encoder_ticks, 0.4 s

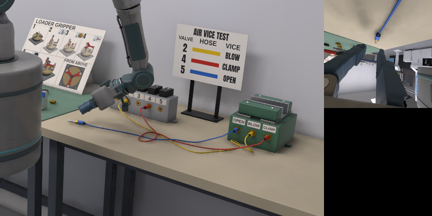R joints 5 77 82 -136 -69 24, 502 117 63, -43 68 -59, -87 -48 9, 31. Torso joints 415. Camera -695 -1136 607, 76 58 -29, 62 -78 9
2108,2923,2977,497,1269,2322,31,415

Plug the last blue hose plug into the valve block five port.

2106,2928,2975,498,1271,2318,31,415
